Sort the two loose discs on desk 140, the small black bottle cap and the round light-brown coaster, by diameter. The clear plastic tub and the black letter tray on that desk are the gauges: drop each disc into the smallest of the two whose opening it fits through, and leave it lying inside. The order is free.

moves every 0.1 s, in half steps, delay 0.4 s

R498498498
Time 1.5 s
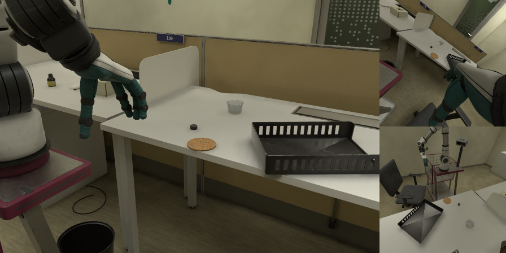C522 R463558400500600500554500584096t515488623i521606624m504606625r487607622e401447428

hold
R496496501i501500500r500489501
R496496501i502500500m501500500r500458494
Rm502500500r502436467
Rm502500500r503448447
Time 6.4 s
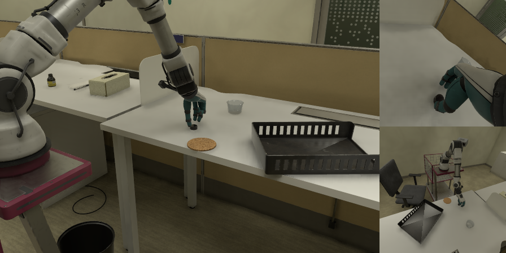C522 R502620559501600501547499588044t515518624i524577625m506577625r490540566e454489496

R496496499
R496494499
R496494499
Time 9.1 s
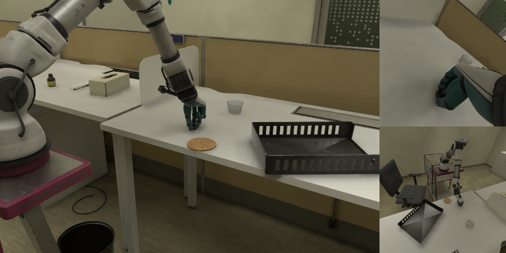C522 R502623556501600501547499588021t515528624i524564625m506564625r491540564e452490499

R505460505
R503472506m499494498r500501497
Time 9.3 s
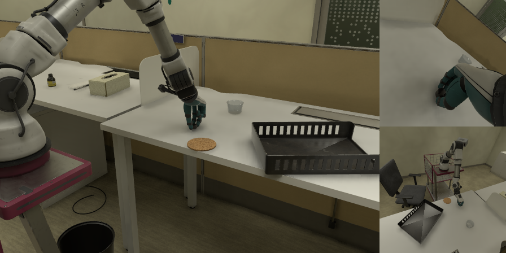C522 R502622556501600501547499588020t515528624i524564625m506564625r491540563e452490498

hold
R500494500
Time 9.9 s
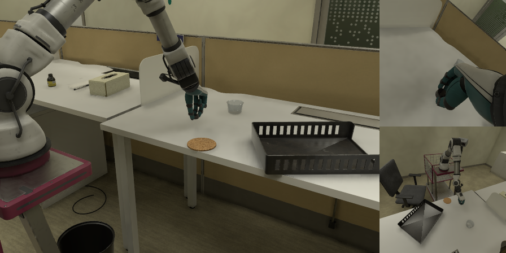C522 R503614558501600501547499588020t515528624i524563625m506564625r490541558e453484492

R496498501
hold
hold
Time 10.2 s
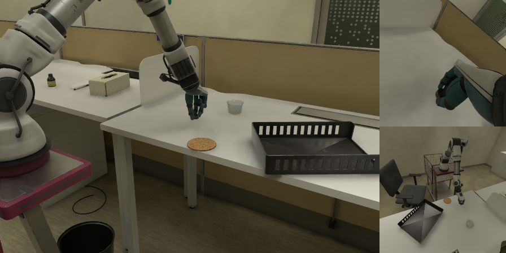C522 R503613557501600501547499588020t515528624i524563625m506564625r490542556e453484492

R496496499
hold
hold
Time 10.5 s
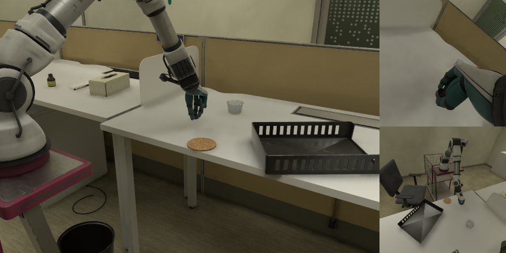C522 R503614558501600501547499588020t515528624i524563625m506564625r490542556e453484492

R508486509
R520474521
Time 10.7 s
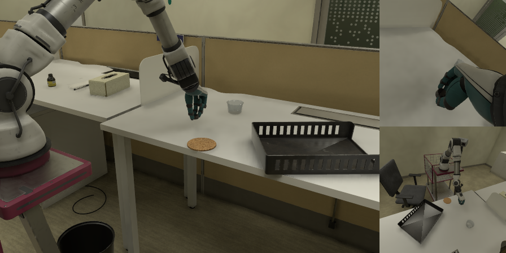C522 R503614558501600501547499588020t515528624i524563625m506564625r490542556e453484492

R539466538502500500500
R554464556506500499500
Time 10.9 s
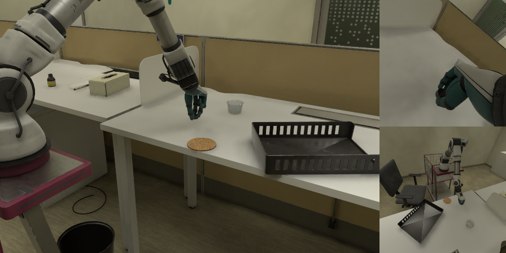C522 R503614558501600501547499588020t515528624i524563625m506564625r490542556e453484492

R570466567508500497500e598564433
R575472573509500494500e584580460
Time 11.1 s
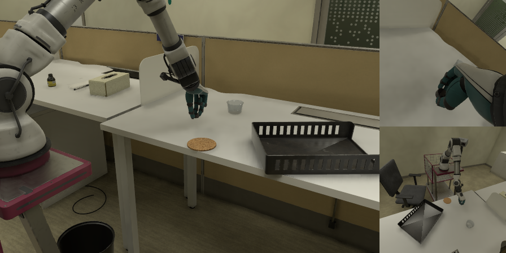C522 R504612559501600501547499588020t515528624i524563625m506564625r490542556e454484491

R571484573511498494500e566588485
R573492575511500494500e555596503
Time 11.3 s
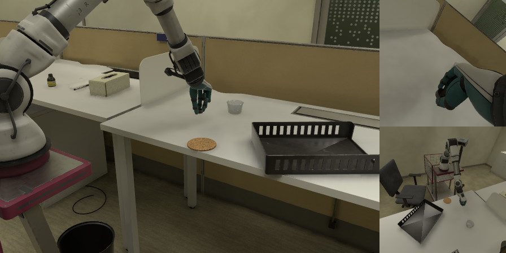C522 R511608566501600502547498588020t515528624i524563625m506564625r490542556e465488482

R573496575511500494500e543600517
R573500575511500494500e535610529
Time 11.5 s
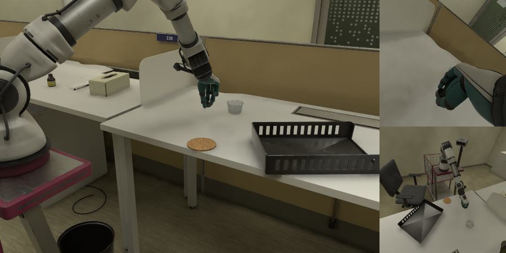C522 R517606572502600504547495588020t515528624i524563625m506564625r490542556e471492479

R566510570509500494500e523612539
R560520565507500495500e510614549
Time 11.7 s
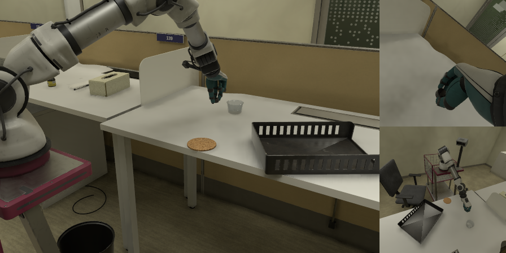C522 R527604583504600509547490588020t515528624i524563625m506564625r490542556e481507477

R537526540e501586540
R515528520e496552525
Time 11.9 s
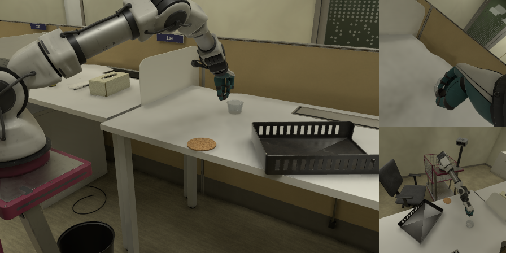C522 R534604589506599511547487588020t515528624i524563625m506564625r490542556e484513478

R504518510e496528515
hold
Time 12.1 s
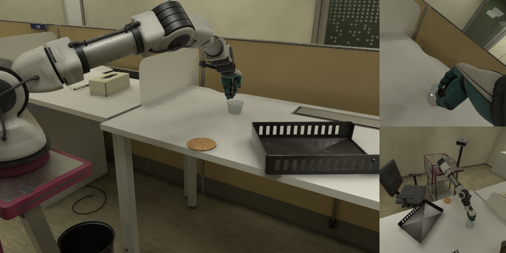C522 R543606598507599514547484587020t515528624i524563625m506564625r490542556e487531484

hold
hold
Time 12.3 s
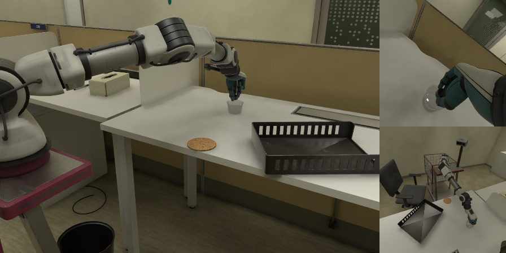C522 R546610600508599515547483587020t515528624i524563625m506564625r490542556e487537486

R496496501
hold
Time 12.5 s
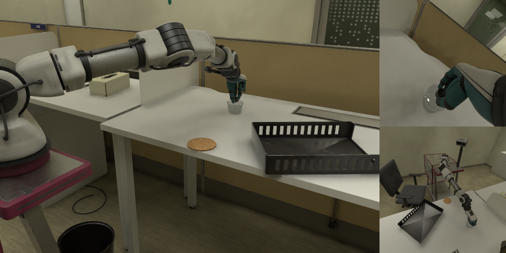C522 R546611600508599515546483587020t515528624i524563625m506564625r490542556e486538487

R496494501
R496494501
hold
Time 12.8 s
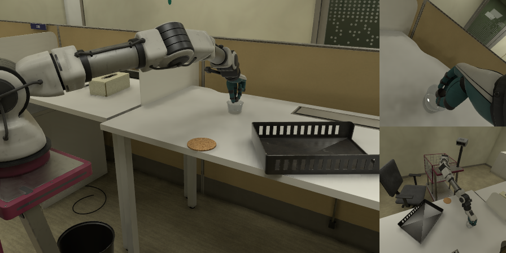C522 R546611601508599515546483587020t515528624i524563625m506564625r490542556e486538487

hold
Rt500509498i499495499m500496499r500501500
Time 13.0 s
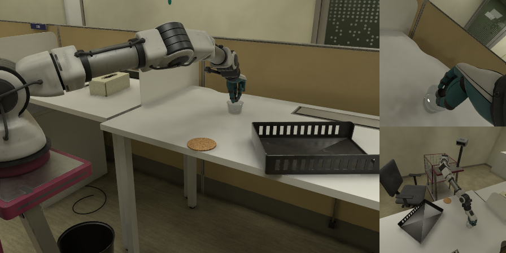C522 R546611601508598515546483587020t515528624i524563625m506564625r490542556e486538487

Rt500503500i500498500m500499500r500501500
Rt500499500i500501500m500501500r500499500
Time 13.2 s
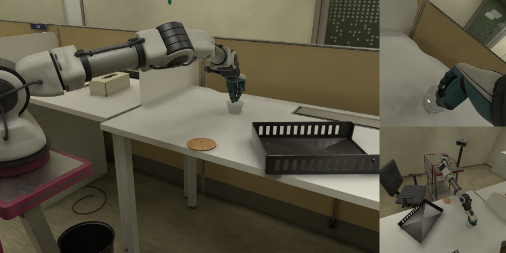C522 R545611601508598515546483587020t515528624i524563625m506564625r490542556e486538487

Rt500497500i500503500m500503500r500499500
Rt500495500i500505500m500505500
hold
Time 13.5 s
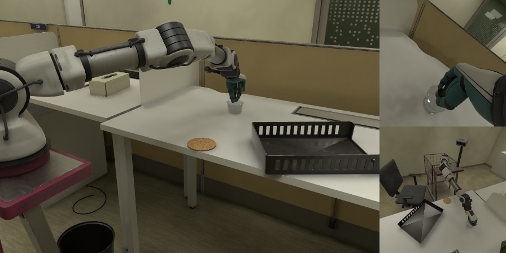C522 R545611601508598515546483587021t515528624i524563626m506564625r490543556e486538487

Rt500498500i500504500m500503500r500499503
Rm500502500r500499505
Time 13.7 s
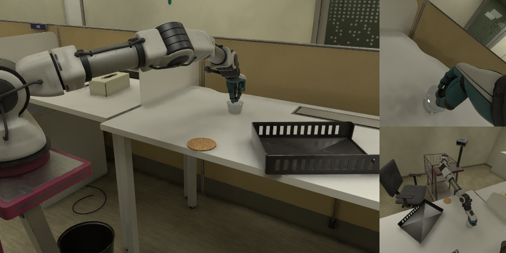C522 R545611601508598515546483587023t515527624i524564626m506565625r490542556e486538487

Ri500502500r500499505
Rr500499506
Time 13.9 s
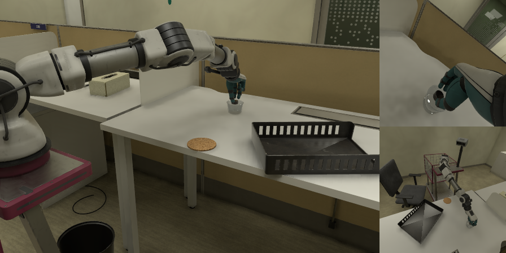C522 R545611601508598515546483587029t515524624i524567626m506568625r490542556e486538487

Rr500499505
hold
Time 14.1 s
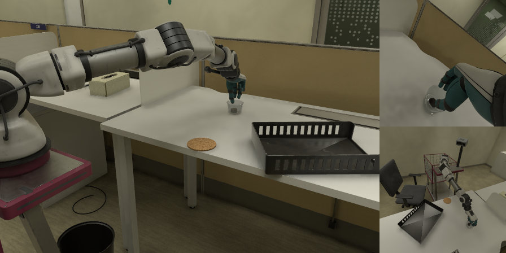C522 R545611601508598515546483587032t515523624i524570626m506570625r490541559e486538487

Rr500500502
hold
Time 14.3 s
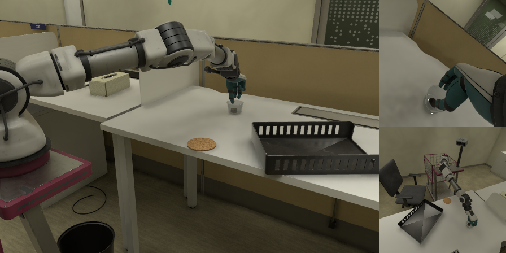C522 R545611601508598515546483587033t515523624i524570626m506570625r490541561e486538487

hold
hold
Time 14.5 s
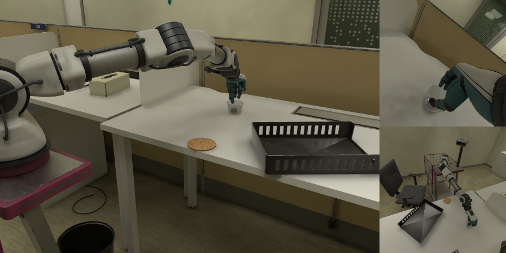C522 R545611601508598515546483587033t515523624i524571626m506570625r490540565e486538487

hold
R498496498
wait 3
R491484485t500491500i500509500m500509500
R483474468
R472472442498498500500
R459478422494496503500
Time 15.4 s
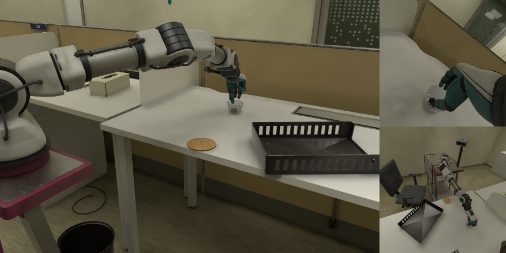C522 R546611601508598515546483587033t515523624i524571626m506570625r490540566e486538487

R454484406493496505500e501414433
R450496405489494506500
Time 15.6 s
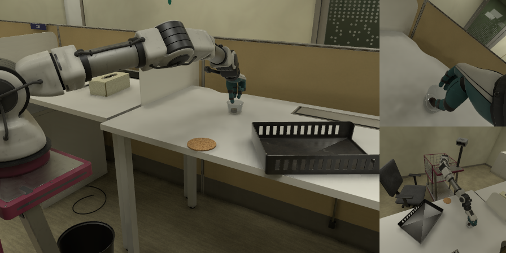C522 R545610600508598515546483587036t515522624i524572626m506572625r490540566e487536486

R449502403487492506500
R449504401485490507500e511470419
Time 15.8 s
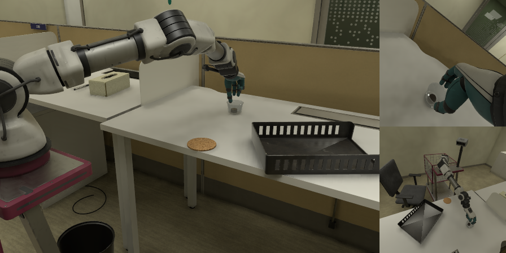C522 R541607592508599515546483587050t515515624i524579626m506579625r490540566e488523477

R449504401483490507500
R449506401483490507500
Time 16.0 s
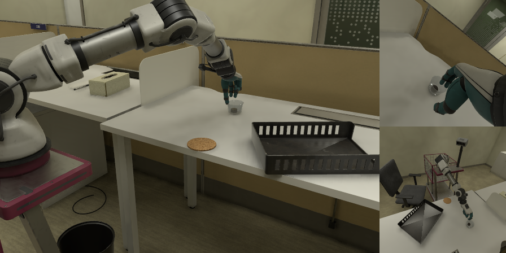C522 R538606584506599513545486588050t515514624i524579626m506579625r490540566e487518473

R447506403485490509500
R450508405485492509500
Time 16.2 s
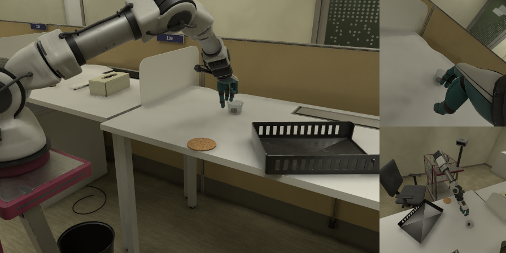C522 R531607570504600507542492590051t515514624i524579626m506579625r490540566e488509462

R452512405485492507500e504492426
R453520411487492506500
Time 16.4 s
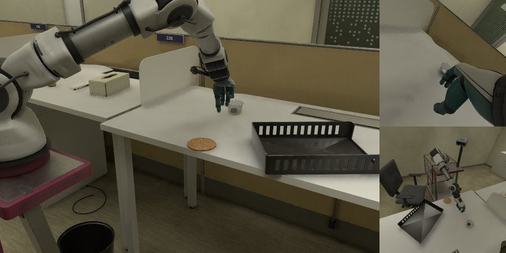C522 R528607562502600503540497592051t515514624i524579626m506579625r490540566e488507458

R461536423491494506500
R468546444494496503500
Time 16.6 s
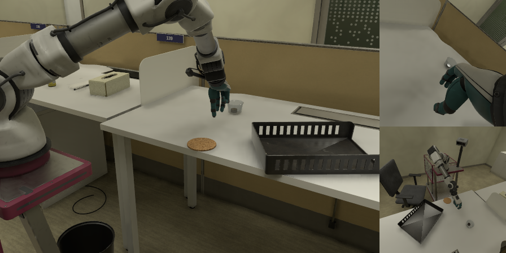C522 R521609548499600496536504593051t515514624i524579626m506579625r490540566e488502446

R483542468
R492532487
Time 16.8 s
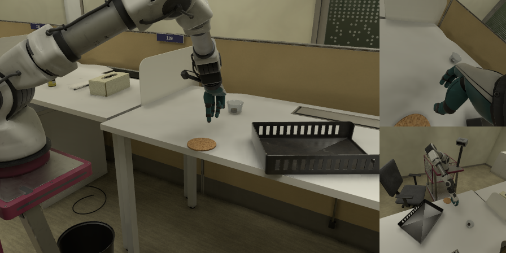C522 R516611538497600491533510594051t515514624i524579626m506579625r490540566e488502439

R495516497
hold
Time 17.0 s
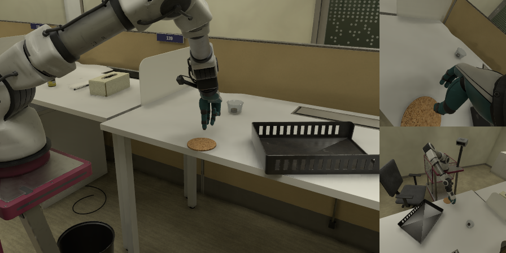C522 R513614531496599488531512594051t515514624i524579626m506579625r490540566e488501437

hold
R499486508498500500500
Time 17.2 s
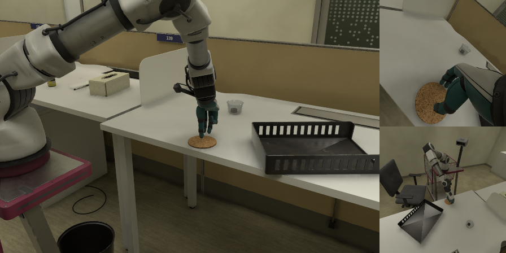C522 R511620527496599487530513594051t515514624i524579626m506579625r490540566e488502438

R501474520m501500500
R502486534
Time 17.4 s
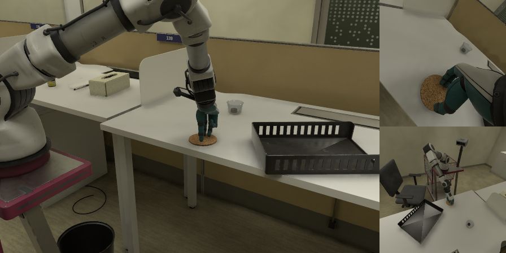C522 R511621527496599488530513594050t515514624i524579625m506579625r490540566e488502438

R503506542
R501520530
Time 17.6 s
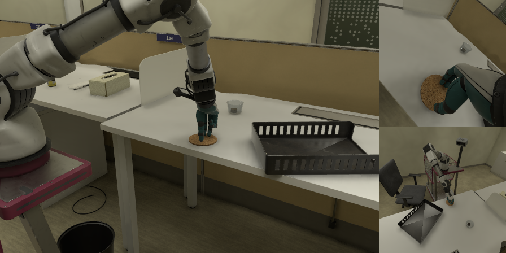C522 R511621527496599488530513594050t515514624i524579625m506579625r490540566e488502438

R500520510m499500500
R498514500
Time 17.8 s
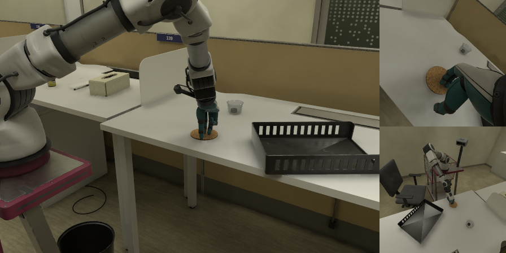C522 R511619529495599487530514594051t515514624i524580626m506579625r490540566e488502438

hold
Ri500504501m500503501
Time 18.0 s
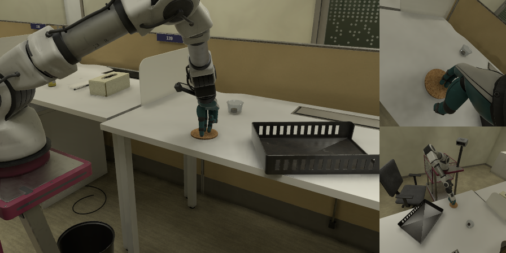C522 R512620535495599487530514594051t515514624i524580626m507579625r490540566e490506443

Ri500505501
R497510496i500506501m500504501
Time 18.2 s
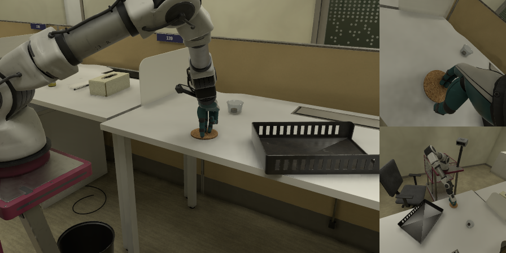C522 R512621536495599488531513594049t515514624i524577625m507578625r490540566e490506443

R499500506
R499490520i500507501m500505501
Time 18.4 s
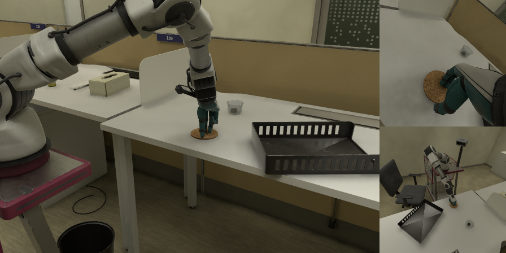C522 R512621536496599488530512594048t515514624i524576625m506577625r490540566e490506444

R503480542496500499500i501508501
R506474560i500503500m500501500
R506494558i500498500m500498500
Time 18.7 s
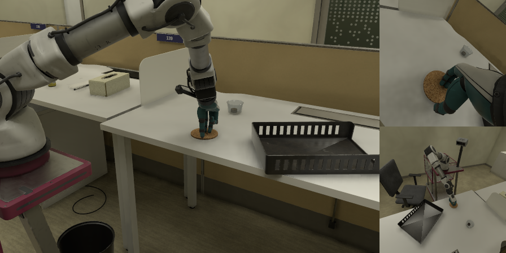C522 R512621537495599488531513594049t515514624i523576625m506578625r490540566e490506444

R503520542498500500500i500496500
R502528522i500497500
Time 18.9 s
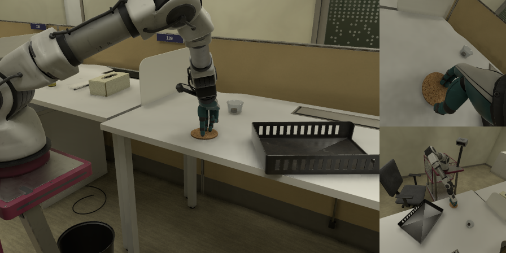C522 R513620541496599487530514594053t515514624i524582626m506582626r490540566e490507446

R499520506
R498510500
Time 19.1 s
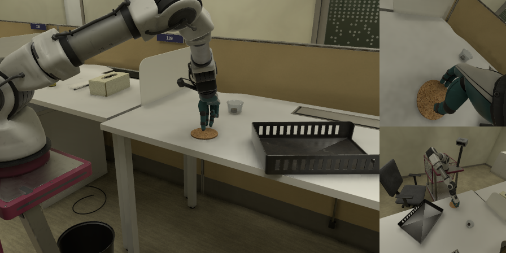C522 R513618546496599486531514594054t515514624i524583626m506582626r490540566e490508449

Ri500502500
hold
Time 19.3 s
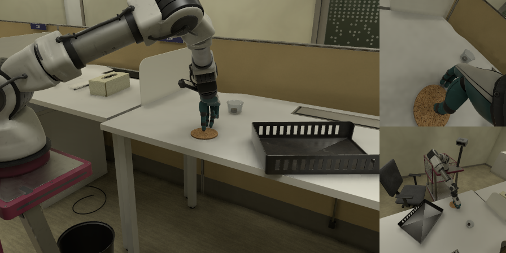C522 R514622550495599485530516594052t515514624i524580626m506580626r490540566e491512453

Ri500504500
R497508492m501502500
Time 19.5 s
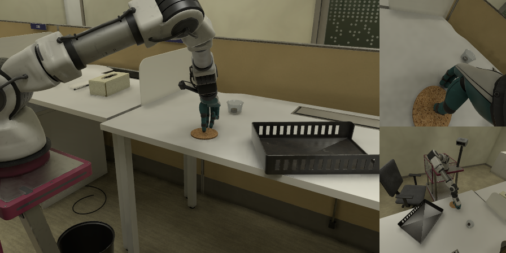C522 R514623551496599486531514594049t515514624i524577625m506578625r490540566e492513454

R493506483i500505501m501503501
R489506471e495484495
R483506456i500502501e492476487
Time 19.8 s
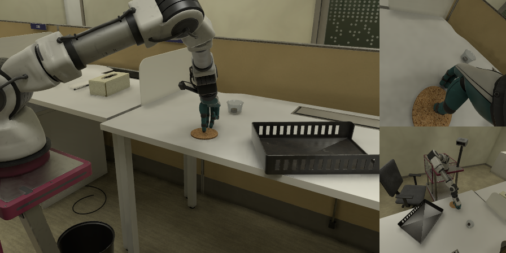C522 R514623551496599487531514594048t515514624i523577625m506578625r490540566e492514454

R478508443i500497500
R477508433i500492500m499499499
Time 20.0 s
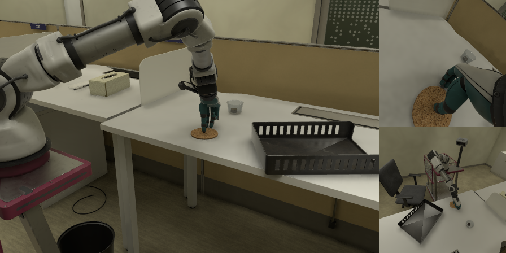C522 R514623550496599487531514594051t515514624i524580625m507580625r490540566e491513453

R474508427i500490500
R472508428i500489500
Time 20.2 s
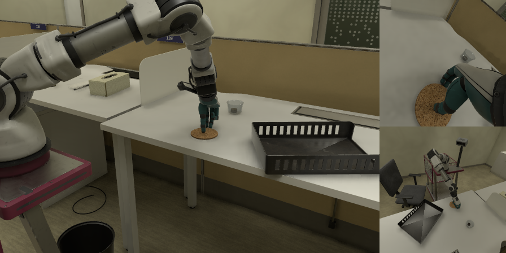C522 R513622548496599487531513594055t515514624i524587625m507581626r490540566e491511453

R471506426i500489500m500499500
R475506433i499489500
